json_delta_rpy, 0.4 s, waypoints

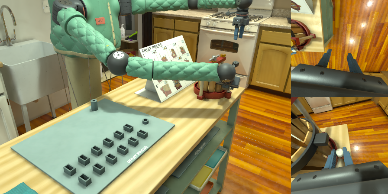R 982 122 69, -13 76 -64, 99 16 0, 23. L 875 445 263, 0 0 -100, 14 99 0, 50. Base. Camera 1396 -1097 615, -57 69 -45, 77 63 0

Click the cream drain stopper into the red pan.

{"right": {"position": {"x": -1.1, "y": 8.3, "z": -0.3}, "rotation": {"roll": -0.2, "pitch": -0.3, "yaw": 0.0}, "grip": 0.00}, "left": {"position": {"x": 0.4, "y": 0.0, "z": -0.3}, "rotation": {"roll": -0.1, "pitch": 0.1, "yaw": 0.1}}, "base": {"forward": 0.1, "left": 0.0, "turn_left": 0.0}}
